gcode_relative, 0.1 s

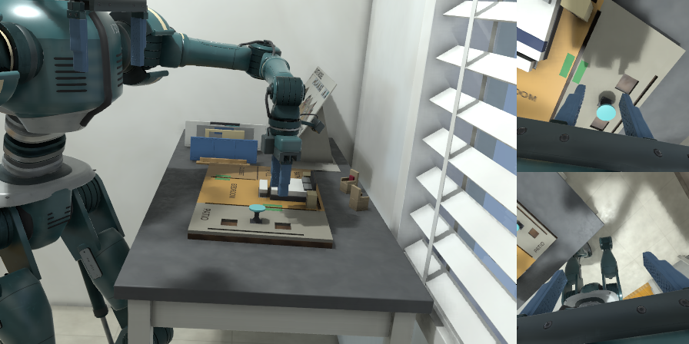R 316 -156 379, 0 0 -100, 0 -100 0, 110. L 432 236 95, 0 0 -100, 69 -72 0, 50. Base. Camera 915 -789 487, -44 84 -31, 87 48 7

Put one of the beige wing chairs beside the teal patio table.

T2 G91 G1 X10.2 Y19.3 Z2.4 A0.0 B0.0 C0.7 S49.7
